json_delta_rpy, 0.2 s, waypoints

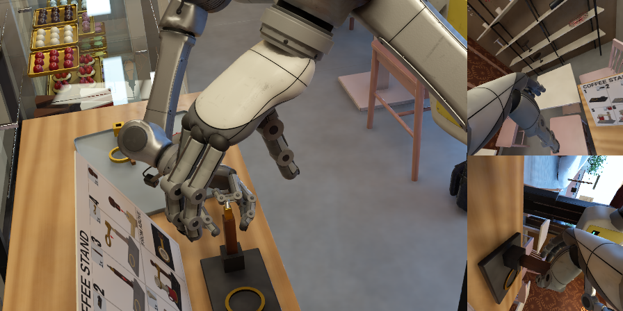R 470 -255 107, 25 87 -43, -96 27 -1, 37, tips 14 24 134, 25 77 135, 7 77 135, -11 44 70. L 663 93 506, 0 0 -100, -100 0 0, 104, tips 9 10 133, 25 -112 135, 7 -113 135, -11 -113 131. Base. Camera 921 519 899, -42 -69 -58, -83 56 -7

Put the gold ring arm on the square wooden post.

{"right": {"position": {"x": -3.8, "y": -16.1, "z": 8.2}, "thumb": {"thumb_x": -0.6, "thumb_y": -0.4, "thumb_z": -0.1}, "index": {"index_x": 0.0, "index_y": 0.1, "index_z": 0.0}, "middle": {"middle_x": 0.0, "middle_y": 0.1, "middle_z": 0.0}, "ring": {"ring_x": 0.0, "ring_y": 0.1, "ring_z": 0.3}}, "left": {"position": {"x": 0.1, "y": -0.1, "z": -0.1}}}
